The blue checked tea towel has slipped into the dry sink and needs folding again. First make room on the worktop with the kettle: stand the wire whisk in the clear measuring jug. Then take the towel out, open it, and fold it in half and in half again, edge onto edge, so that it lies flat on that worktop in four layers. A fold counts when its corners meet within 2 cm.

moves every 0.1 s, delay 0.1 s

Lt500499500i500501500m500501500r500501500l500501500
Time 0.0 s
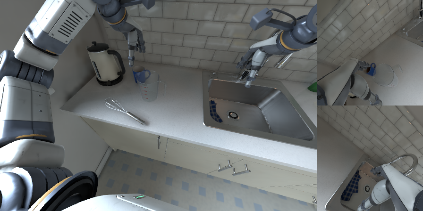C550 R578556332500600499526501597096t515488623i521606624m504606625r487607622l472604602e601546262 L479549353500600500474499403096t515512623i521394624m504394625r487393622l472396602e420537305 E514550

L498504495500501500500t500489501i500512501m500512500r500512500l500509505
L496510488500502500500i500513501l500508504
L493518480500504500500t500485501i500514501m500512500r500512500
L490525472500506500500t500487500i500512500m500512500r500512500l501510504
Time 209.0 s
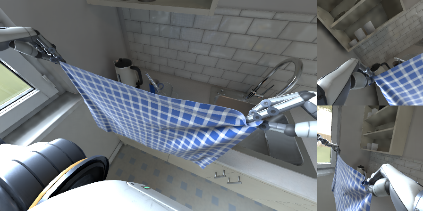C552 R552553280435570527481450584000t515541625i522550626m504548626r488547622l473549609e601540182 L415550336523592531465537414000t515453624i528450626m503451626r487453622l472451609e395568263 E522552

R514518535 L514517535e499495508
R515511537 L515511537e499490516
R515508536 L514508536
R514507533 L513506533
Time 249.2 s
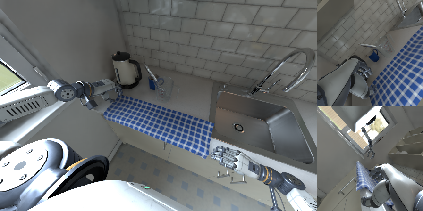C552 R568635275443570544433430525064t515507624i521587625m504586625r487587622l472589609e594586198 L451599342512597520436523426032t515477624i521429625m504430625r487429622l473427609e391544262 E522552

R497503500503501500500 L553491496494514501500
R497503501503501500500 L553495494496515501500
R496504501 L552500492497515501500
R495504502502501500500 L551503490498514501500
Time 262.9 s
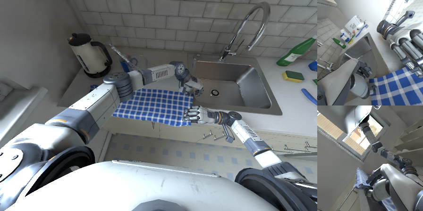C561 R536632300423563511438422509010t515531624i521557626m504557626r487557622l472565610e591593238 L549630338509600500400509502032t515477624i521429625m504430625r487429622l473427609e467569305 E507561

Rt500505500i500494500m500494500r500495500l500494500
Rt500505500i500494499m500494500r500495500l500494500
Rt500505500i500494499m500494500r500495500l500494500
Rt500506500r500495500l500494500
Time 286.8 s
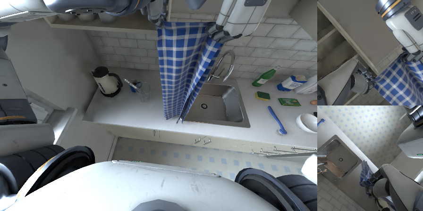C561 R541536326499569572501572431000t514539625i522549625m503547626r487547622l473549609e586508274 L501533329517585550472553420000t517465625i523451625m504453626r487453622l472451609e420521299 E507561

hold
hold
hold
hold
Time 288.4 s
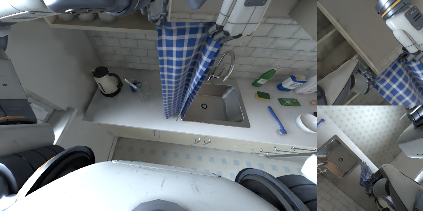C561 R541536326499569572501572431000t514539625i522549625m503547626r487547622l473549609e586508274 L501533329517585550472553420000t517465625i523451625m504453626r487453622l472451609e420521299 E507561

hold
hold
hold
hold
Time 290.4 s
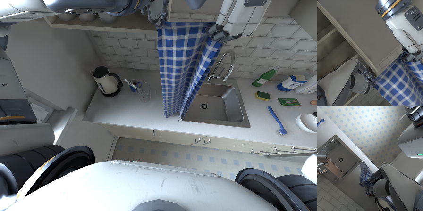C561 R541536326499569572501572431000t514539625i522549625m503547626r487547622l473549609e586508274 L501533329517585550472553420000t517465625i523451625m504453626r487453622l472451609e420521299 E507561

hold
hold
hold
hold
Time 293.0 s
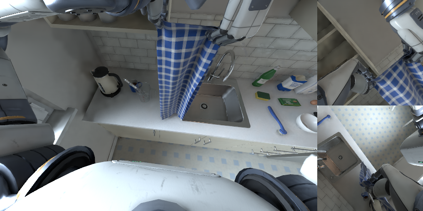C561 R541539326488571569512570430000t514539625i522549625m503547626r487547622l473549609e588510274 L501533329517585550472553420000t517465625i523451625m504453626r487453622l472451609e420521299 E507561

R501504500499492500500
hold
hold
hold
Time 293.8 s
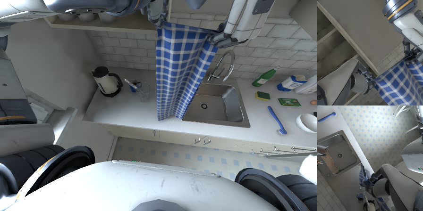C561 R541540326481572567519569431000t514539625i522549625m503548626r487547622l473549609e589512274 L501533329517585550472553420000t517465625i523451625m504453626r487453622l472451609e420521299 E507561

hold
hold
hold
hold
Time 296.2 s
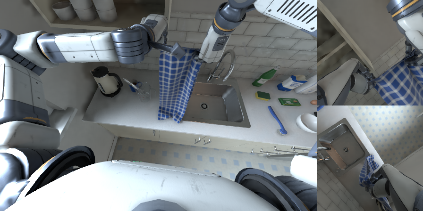C561 R544567347487562578511579439000t514539625i522550625m503548626r487547622l473549609e590525280 L503561350519582554474557422000t517465625i523451625m504453626r487453622l472451609e419539302 E507561

hold
hold
hold
hold
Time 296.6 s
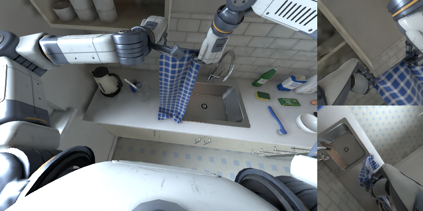C561 R544568347487562578511579439000t514539625i522550625m503548626r487547622l473549609e590525280 L503561350519582554474557422000t517465625i523451625m504453626r487453622l472451609e419540302 E507561

hold
L500499499
hold
hold
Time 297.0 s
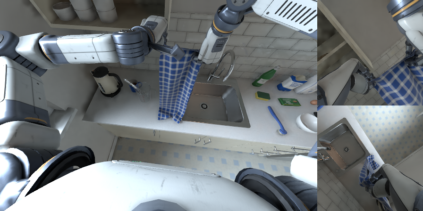C561 R544568347487562578511579439000t514539625i522550625m503548626r487547622l473549609e590525280 L503561350519582554474557422000t517465625i523451625m504453626r487453622l472451609e419540302 E507561

hold
hold
hold
hold
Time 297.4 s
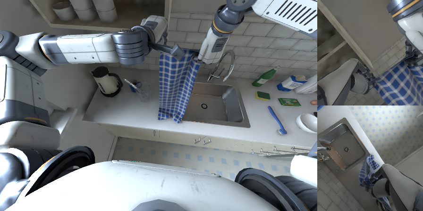C561 R544568347487562578511579439000t514539625i522550625m503548626r487547622l473549609e590524280 L503561350519582554474557422000t517465625i523451625m504453626r487453622l472451609e419539302 E507561

hold
hold
hold
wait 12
R500489498499499500500 L500489498498501501500
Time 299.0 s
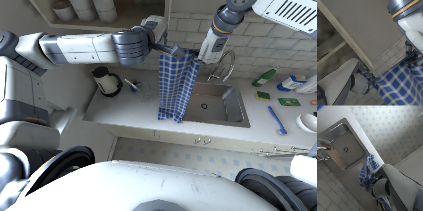C561 R544568347487562578511579439000t514539625i522550625m503548626r487547622l473549609e590525280 L503561350519582554474557422000t517465625i523451625m504453626r487453622l472451609e419539302 E507561

R500477496498499500500 L500477496496502502500
R500469494497499499500 L500468495495503503500
R500465493496498499500 L499465494494503504500
R499463493495498499500 L499463493493504504500
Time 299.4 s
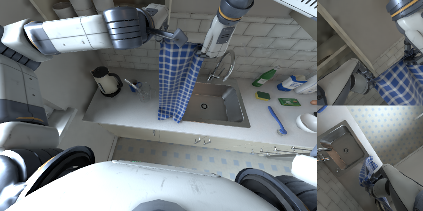C561 R544559346486564576512577437000t514539625i522550625m503548626r487547622l473549609e589521280 L503552349518585549470552420000t517465625i523451625m504453626r487453622l472451609e419534302 E507561

R499464492495499499500e489481499 L499463492492504504500
R499466487496499499500e492481496 L499465487492504504500
R499470481497499499500e496485494 L498469481491504504500
R498475474497499499500e501488491 L497475474490505505500
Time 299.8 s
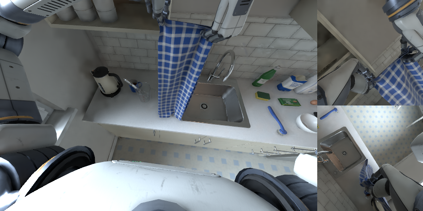C561 R543544341485569570514572432000t514539625i522549625m503548626r487547622l473549609e585514279 L503537344515591538462541417000t517464625i523451625m504453626r487453622l472451609e421524300 E507561

R497482469e505491489 L497482469490506505500
R496490465499500500500e510495486 L496490467491505505500
R496496463e512493482 L496495465491504505500
R497500463e512491479 L496498464491504505500
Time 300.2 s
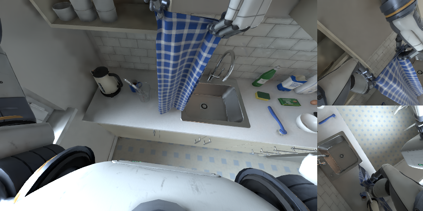C561 R541535328485571568516570430000t514539625i522549625m503548626r487547622l473549609e587509274 L501529331510597524453526415000t517464624i523451625m504453625r487453622l472451609e422517298 E507561

R497501463e512494481 L496500464491505505500
R497501463e511497484 L496500465491505505500
R497501463e510498485 L496500465491504505500
R497501463e508498485 L496501464491504505500
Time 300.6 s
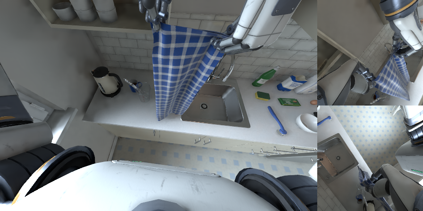C561 R539535312485571568516570431000t514539625i522549625m503548626r487547622l473549609e591507266 L499528315504599510446511417000t517464624i523451625m504453625r487453622l472451609e423513297 E507561

R497501463e507498486 L496501464491504505500
R497501468e506498488 L496500470492504504500
R498501476 L496500477493503503500
R500502487 L497501488496502502500
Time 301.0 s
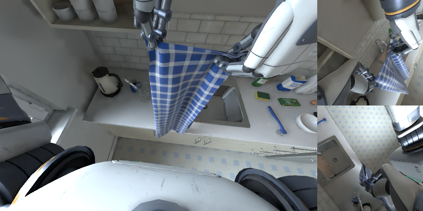C561 R537535296484571568516570431000t514539625i522549625m503548626r487547622l473549609e594505260 L498529299498600498441497419000t517464624i523451625m504453625r487453622l472451609e424509295 E507561

hold
R501501500
L500500501
hold
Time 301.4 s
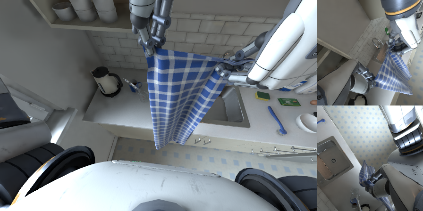C561 R537536293484572568516570430000t514539625i522549625m503548626r487547622l473549609e595505259 L497529296496600495439494421000t517464624i523450626m504453625r487453622l472451609e425509295 E507561

hold
L499500501
hold
hold
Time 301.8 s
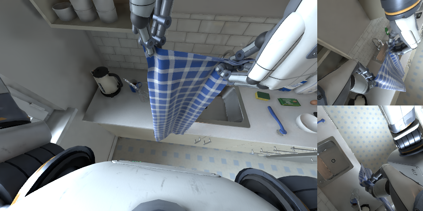C561 R537536292484572568516570430000t514539625i522549625m503548626r487547622l473549609e595505259 L497529296496600495439493421000t517464624i523450626m504453625r487453622l472451609e425509295 E507561

hold
hold
hold
hold
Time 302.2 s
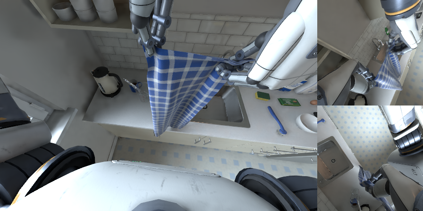C561 R537536292484572568516570430000t514539625i522549625m503548626r487547622l473549609e595505259 L497529296496600495439493421000t517464624i523450626m504453625r487453622l472451609e425509295 E507561

hold
hold
hold
hold
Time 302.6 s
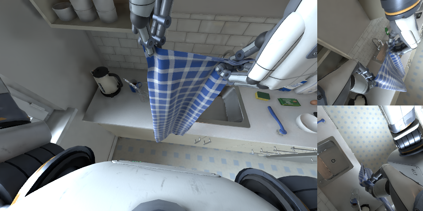C561 R537536292484572568516570430000t514539625i522549625m503548626r487547622l473549609e595505259 L497529296496600495439493421000t517464624i523450626m504453625r487453622l472451609e425509295 E507561

hold
hold
hold
hold
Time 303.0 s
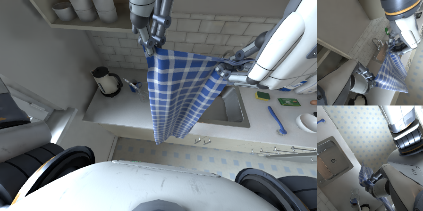C561 R537536292484572568516570430000t514539625i522549625m503548626r487547622l473549609e595505259 L497529296496600495439493421000t517464624i523450626m504453625r487453622l472451609e425509295 E507561

hold
hold
hold
hold
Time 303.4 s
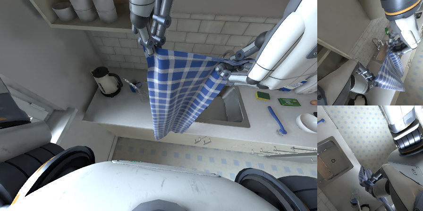C561 R537536292484572568516570430000t514539625i522549625m503548626r487547622l473549609e595505259 L497529296496600495439493421000t517464624i523450626m504453625r487453622l472451609e425509295 E507561

hold
hold
hold
hold
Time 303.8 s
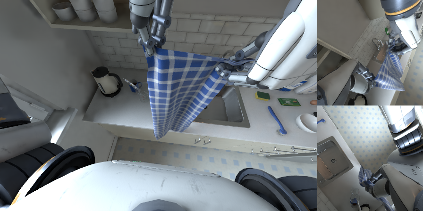C561 R537536292484572568516570430000t514539625i522549625m503548626r487547622l473549609e595505259 L497529296496600495439493421000t517464624i523450626m504453625r487453622l472451609e425509295 E507561

hold
hold
hold
hold
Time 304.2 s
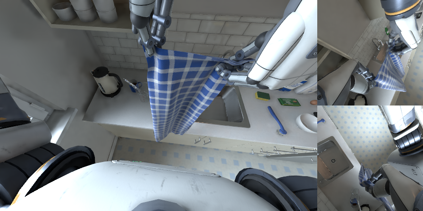C561 R537536292484572568516570430000t514539625i522549625m503548626r487547622l473549609e595505259 L497529296496600495439493421000t517464624i523450626m504453625r487453622l472451609e425509295 E507561

hold
hold
hold
R501510500 L500511500
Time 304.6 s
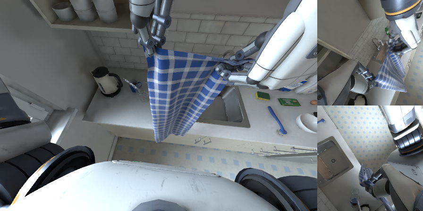C561 R537536292484572568516570430000t514539625i522549625m503548626r487547622l473549609e595505259 L497529296496600495439493421000t517464624i523450626m504453625r487453622l472451609e425509295 E507561

R501521498 L500521499499500501500
R501528497 L499528499498499501500
R501532497e507511500 L500533499498499501500
R501533499e506510500 L500534499
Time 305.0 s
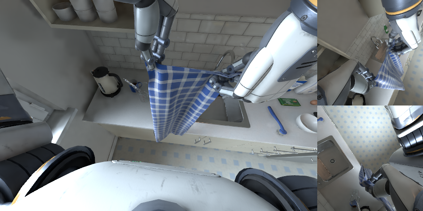C561 R537545292484572568516570430000t514539625i522549625m503548626r487547622l473549609e597508259 L497538295495600493440492420000t517464624i523450626m504453625r487453622l472451609e424512296 E507561

R501533501e505512503 L500534502
R501532507500500500500e504512506 L500533508502498499500
R502529515 L501530515504497498500
R503524521501500500500 L502525522505497496500
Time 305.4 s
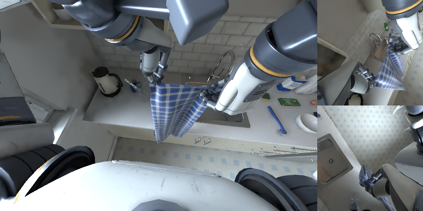C561 R537558294485572568516570430000t514539625i522549625m503548626r487547622l473549609e599512261 L497552297495600495441493419000t517464624i523450626m504453625r487453622l472451609e422518299 E507561

R504521525502500501500 L502521526506496495500
R504520528502500501500 L502519528508495495500e491515500
R504519528502500501500 L502518528508495495500e493513499
R504518528503500501500 L503518528508496495500
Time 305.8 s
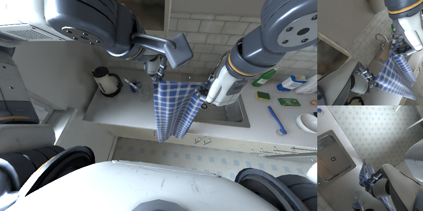C561 R539567305485570570515571432000t514539625i522549625m503548626r487547622l473549609e599518265 L499561308502600504446505416000t517464624i523450626m504453625r487453622l472451609e418525299 E507561

R504517529503500501500 L503518529508496495500
R503516530503500501500e498507508 L502516529508496495500
R503516530503500501500e497506508 L502515530509495495500
R503515530504501501500 L502514530509495495500
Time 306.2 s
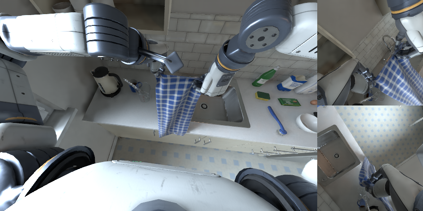C561 R540574318484567573515574435000t514539625i522549625m503548626r487547622l473549609e599522269 L500568320508598515452517414000t517464624i523450625m504453625r487453622l472451609e416532300 E507561

R504514531504502501500 L503514531509496495500
R504512532504501501500 L504513531510496496500
R503512532504501501500 L503512531510496496500
R503512531504501501500 L503512531509497495500
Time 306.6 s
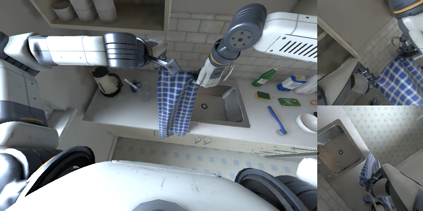C561 R542580333485562577512578439000t514539625i522549625m503548626r487547622l473549609e596526274 L502574336513594531460534415000t517464624i523450625m504453625r487453622l472451609e417540301 E507561

R503511530504501501500 L503512530509497495500e502513502
R503509526504502501500 L503511526508497496500
R503507520e494501507 L503508521507497497500
R501504511 L502505511
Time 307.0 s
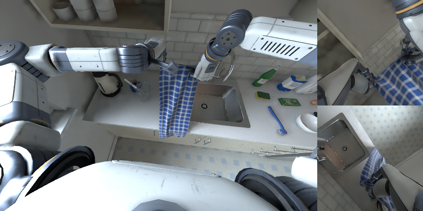C561 R544584344486559580510581442000t514539625i522550625m503548626r487547622l473549609e594529277 L503577347517590541466544417000t517464624i523450625m504453626r487453622l472451609e418544302 E507561

R500501503501500500500 L500502503
hold
hold
hold
